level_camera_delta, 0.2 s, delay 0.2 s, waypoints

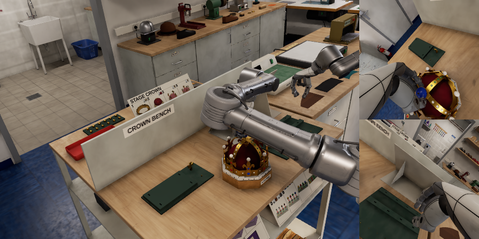R 500 696 1322, 0 100 -1, -67 0 75, 20, tips 16 33 134, 26 69 136, 7 69 135, -11 44 71. L 194 712 1076, 34 93 13, 81 -36 46, 24, tips 15 -31 134, 26 -71 135, 6 -70 135, -11 -47 60. Base. Camera 1797, -6 50 86, 99 11 0

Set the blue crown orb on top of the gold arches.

R500500500500500500501t500499500i500500500m500500500r500500500 L501504499502500505485t500479493i498513496m499510495r500500500 B500500500
